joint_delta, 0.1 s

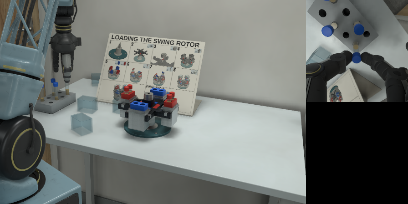R joints -20 26 31 99 -15 56 -6, 538 463 118, 3 4 -100, 46 89 5, 13, tips 0 -20 176, 30 98 175, 0 16 178, -30 98 175. Torso joints 322. Base. Camera -213 -663 514, 70 61 -36, 67 -74 3

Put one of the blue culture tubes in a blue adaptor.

R502492503488506519495487t500506498i500497501m500490496r500500500
